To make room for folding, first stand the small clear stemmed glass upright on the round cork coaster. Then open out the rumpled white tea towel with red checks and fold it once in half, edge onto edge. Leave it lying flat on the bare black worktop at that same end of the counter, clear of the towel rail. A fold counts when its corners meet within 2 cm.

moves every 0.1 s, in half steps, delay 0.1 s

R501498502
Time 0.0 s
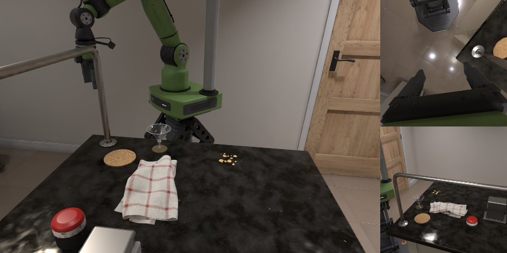C525 R409565483500600500561500421094e454475517

R513500499497496503500
R533502492492492506500
R558504484487486509500
R578506476484480515500
R589508473482476516500
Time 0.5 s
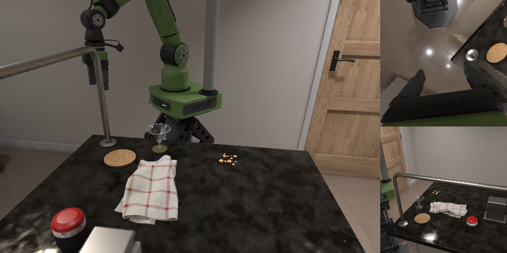C525 R417567480495600493567498426094e459472519

R594510470480474515500
R594510464480474515500
R595510460482476514500
R596512456483476512500
R595512452483478510500
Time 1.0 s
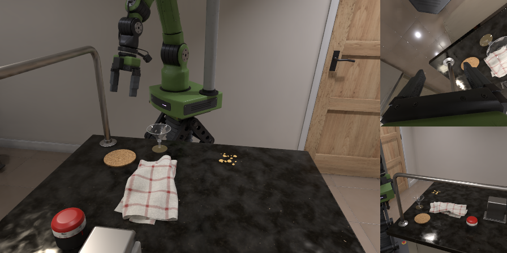C525 R442570469484595474583498444094e472467525

R591512449485478509500
R590512444488478507500
R588512444488480507500
R588512444486480507500
R578510454488482507500
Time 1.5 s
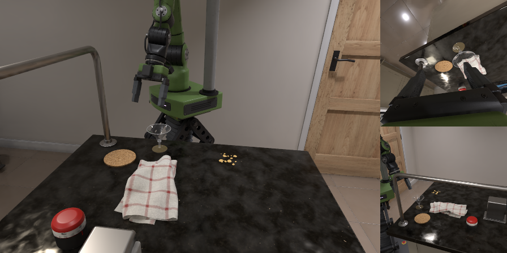C525 R467574454484590459592499461094e478468518

R560508466490486506500
R536504480493492502500
R514500493
hold
hold
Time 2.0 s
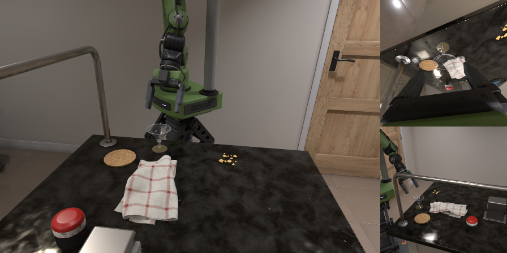C525 R478576447485587452595500469094e482471511

hold
hold
R499496504
R499494506
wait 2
R500498502
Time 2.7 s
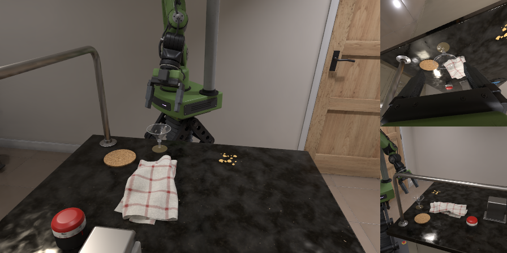C525 R478575448485587452595500470094e482471511

hold
R499506498
R497520489
R495536480
R493548471
R491552469
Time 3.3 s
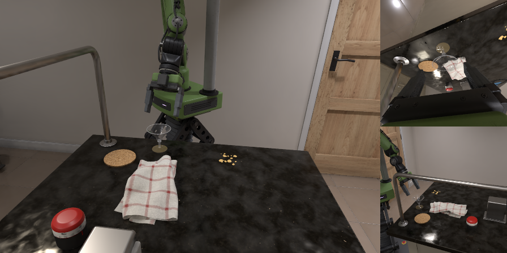C525 R477580445485587452595500469094e481474506

R491550471
R493544478
R494536484
R495528486
R495524486
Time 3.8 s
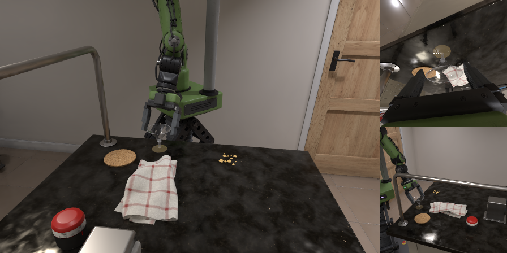C525 R475593437485587453595500469094e480484492

R496516491
R499506498500498500500
hold
hold
hold
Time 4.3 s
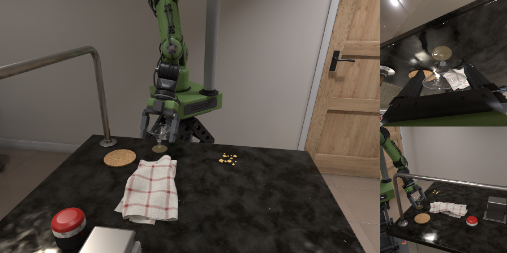C525 R474597435485587452595500470094e479487488

hold
hold
R501496502
hold
hold
R501498504500500500496
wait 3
R500498502500500500496
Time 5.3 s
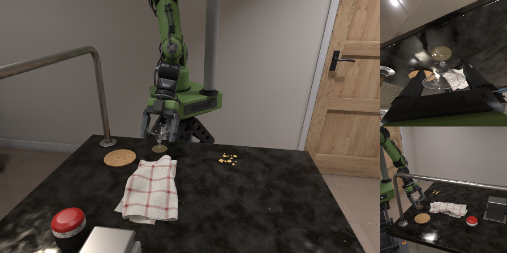C525 R475597435485587452595500470090e479487488

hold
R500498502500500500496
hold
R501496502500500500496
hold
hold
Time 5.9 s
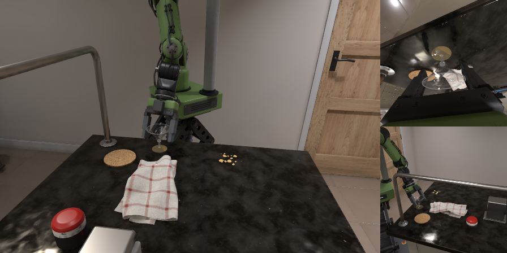C525 R474597435485587453595500470082e479487488

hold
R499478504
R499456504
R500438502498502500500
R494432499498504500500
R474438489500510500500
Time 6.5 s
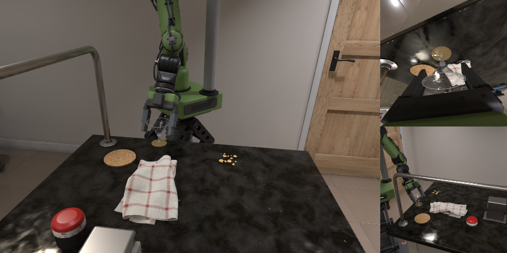C525 R474590435485587452595500470083e479482494

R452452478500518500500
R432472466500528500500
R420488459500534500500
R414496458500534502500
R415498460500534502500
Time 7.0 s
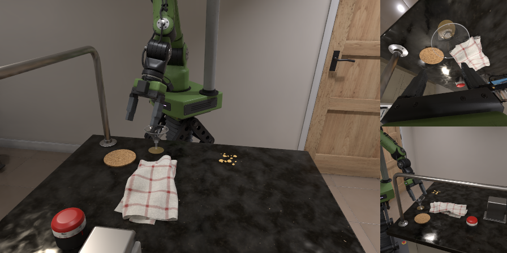C525 R461580428476587457588500452083e476480496

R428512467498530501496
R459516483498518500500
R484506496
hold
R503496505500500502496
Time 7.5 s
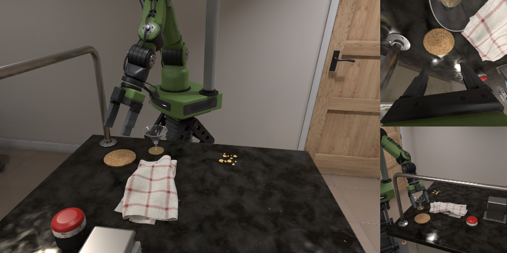C525 R446582420468587462576500435074e472487489

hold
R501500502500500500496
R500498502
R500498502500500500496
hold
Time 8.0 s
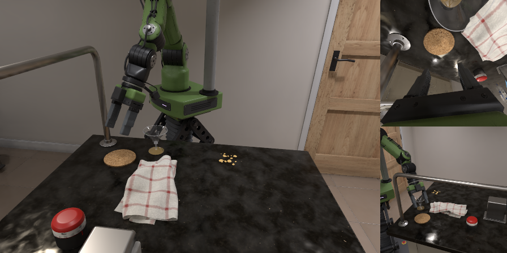C525 R446582420467587462576500435066e472487489

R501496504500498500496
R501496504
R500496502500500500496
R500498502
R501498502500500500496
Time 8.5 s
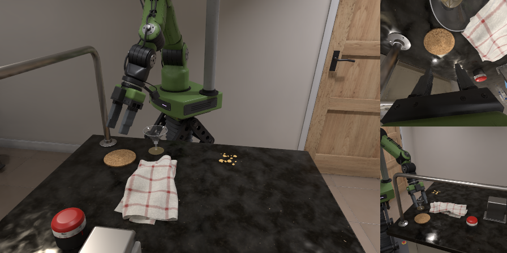C525 R446582420467587462576500435055e472487489

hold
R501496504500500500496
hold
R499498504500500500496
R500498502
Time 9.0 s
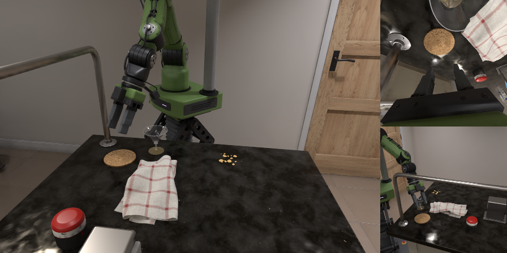C525 R446582420467587463576501435047e472487489

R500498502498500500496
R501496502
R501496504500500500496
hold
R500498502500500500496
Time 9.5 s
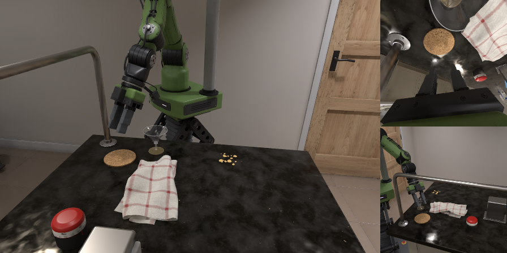C525 R446582420467587462576500435035e472487489

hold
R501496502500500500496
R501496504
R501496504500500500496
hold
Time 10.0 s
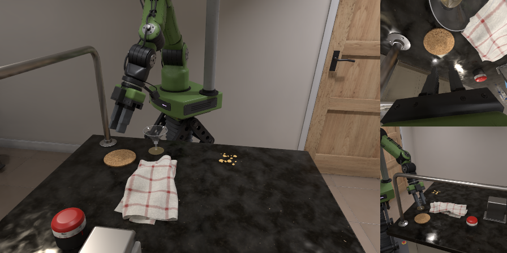C525 R446582420467587462576500435027e472487489

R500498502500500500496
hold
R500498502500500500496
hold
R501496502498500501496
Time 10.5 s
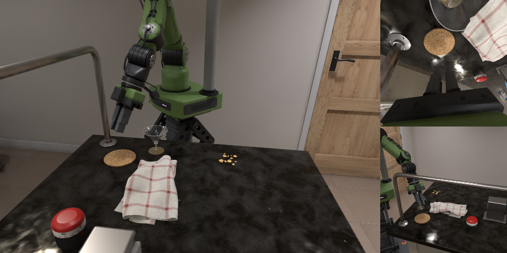C525 R446582420468587463576500435015e472487489

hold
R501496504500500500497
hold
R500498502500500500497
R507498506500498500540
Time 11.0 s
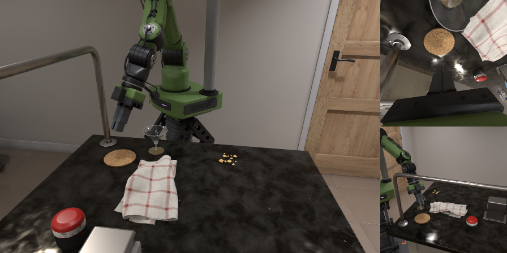C525 R446582420467587462576500435005e472487489

R520496518500496500540
R538494528500494500540
R556492539498492500540
R567492546498490500540
R570492549500488500540
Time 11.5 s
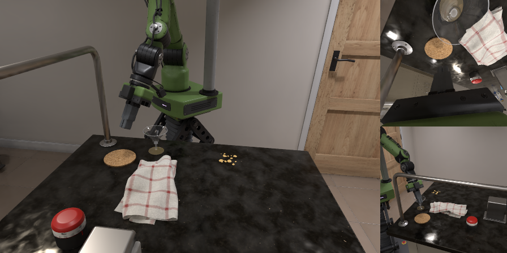C525 R453582425469587461579500438009e475484492

R570492549500488500540
R568492548500490500540
R563492545500490500540
R552494538500492500540
R537496526500494500539
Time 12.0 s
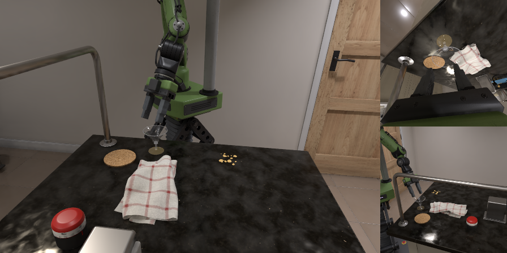C525 R472580437473586457585500447055e483477500

R517498513
R503498505
hold
hold
R495512495
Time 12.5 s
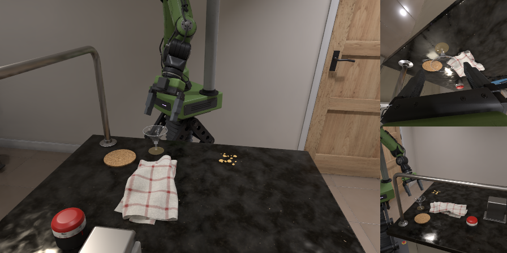C525 R476580440474586456586500449094e485476501

R491530487
R487544478
R484550473
R485546478
R488536483
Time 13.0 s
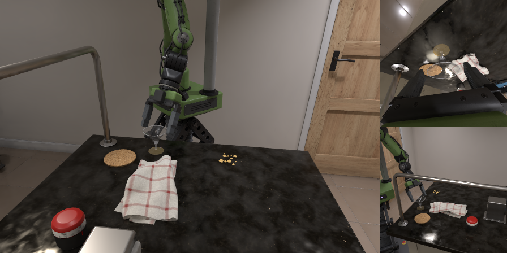C525 R473590435474586457586500449094e484483493

R491530487
R492524490
R495514495
hold
hold
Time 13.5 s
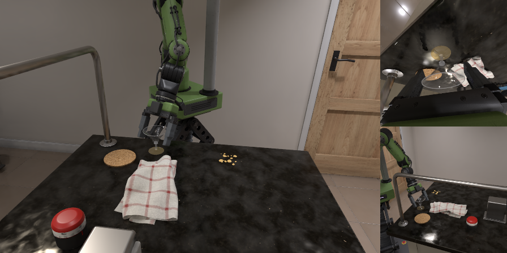C525 R471597431474586457586500449094e482489486

R501496504500500500494
hold
hold
hold
hold
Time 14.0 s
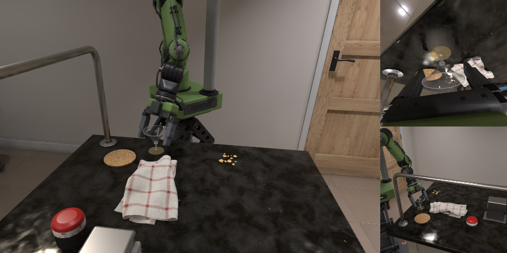C525 R471597432474586457586500449088e482489486

R501498502500500500494
hold
R501498502500500500494
hold
R500498502500500500494
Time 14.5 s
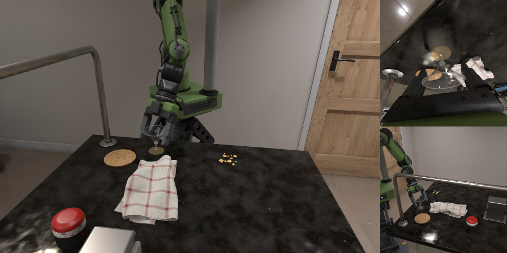C525 R471597432474586457586500449081e482489486

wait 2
R499480504
R500464502
R492454500
R481456495500504500500
R460470486500508500500
